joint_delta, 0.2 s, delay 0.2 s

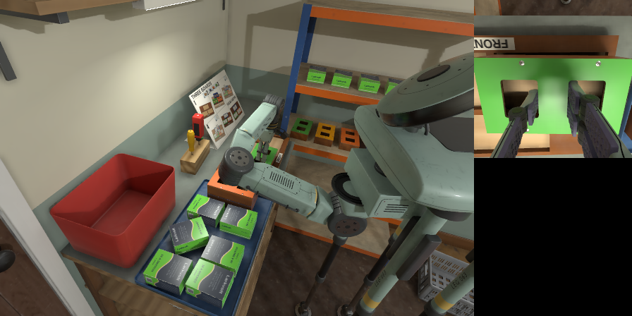R joints 7 104 77 109 75 100 81, 438 -403 96, 6 1 -100, 34 94 3, 35. Torso joints 618. Base. Camera 588 548 788, -3 -80 -60, -100 -1 6

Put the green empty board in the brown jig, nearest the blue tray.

R495496500504502494494465 B500500500
